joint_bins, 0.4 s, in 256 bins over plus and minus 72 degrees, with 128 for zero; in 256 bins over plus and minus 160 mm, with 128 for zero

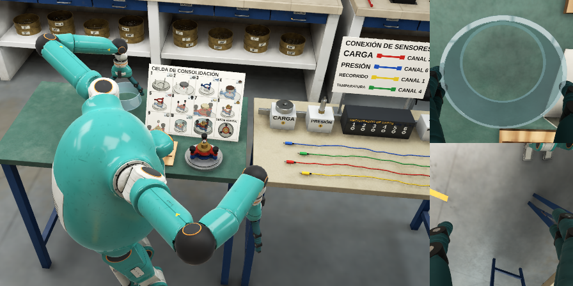R joints 64 110 -54 130 107 -81 -52, 296 -383 163, 0 0 -100, 0 100 0, 126, tips 0 -75 146, 12 74 147, -12 74 147. L joints 96 138 -110 118 -82 73 -35, 173 577 99, -1 1 -100, 86 -51 -1, 126, tips 0 84 140, 12 -80 143, -12 -80 143. Torso joints 486. Base. Camera -189 -1078 1260, 34 67 -66, 91 -42 4

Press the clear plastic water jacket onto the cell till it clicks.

128 127 128 128 127 128 128 255 128 128 128 128 128 128 128 128 128 129 132 144 128 135 145 127 255 128 128 128 128 128 128 128 128 128 129 128 128 128
